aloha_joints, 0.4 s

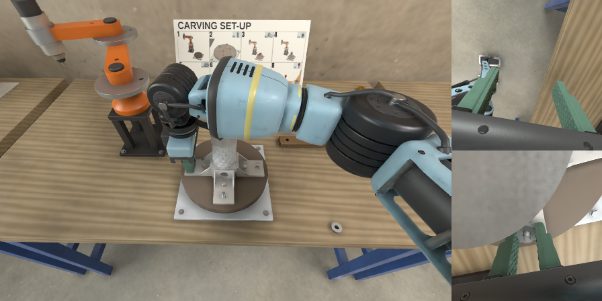R joints 116 -3 -88 73 -95 90 -13, 505 88 68, -1 0 -100, -100 2 1, 22. L joints 106 113 -56 133 -72 100 -68, 262 480 207, 1 1 -100, 100 -2 1, 68. Torso joints 354. Base. Head 0 50. Camera 209 0 471, 64 0 -77, 0 -100 0
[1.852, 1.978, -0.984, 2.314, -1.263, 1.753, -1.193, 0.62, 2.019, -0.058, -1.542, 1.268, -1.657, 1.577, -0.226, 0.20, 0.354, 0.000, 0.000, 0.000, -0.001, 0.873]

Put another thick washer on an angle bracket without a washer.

[1.852, 1.977, -0.984, 2.313, -1.264, 1.753, -1.193, 0.62, 2.016, -0.058, -1.547, 1.271, -1.663, 1.570, -0.223, 0.34, 0.354, 0.000, 0.000, 0.000, 0.001, 0.873]
